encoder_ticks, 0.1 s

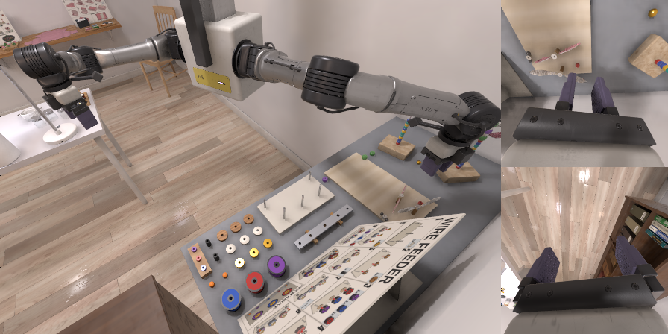R joints 95 21 -72 84 -88 110 -116, 559 -81 1087, 0 0 -100, 0 100 0, 94. L joints 116 52 91 77 69 73 110, 65 821 938, 0 0 -100, -83 56 0, 29. Torso joints 329. Base. Camera 693 727 1450, -50 -48 -72, -61 79 -10
3125,2288,1233,3004,1052,3304,729,94,3362,2640,3084,2926,2838,2880,3302,29,329,0,0,2048

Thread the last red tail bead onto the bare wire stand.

3125,2288,1234,3005,1052,3304,729,94,3321,2659,3163,2881,2835,2842,3317,29,329,0,0,2048
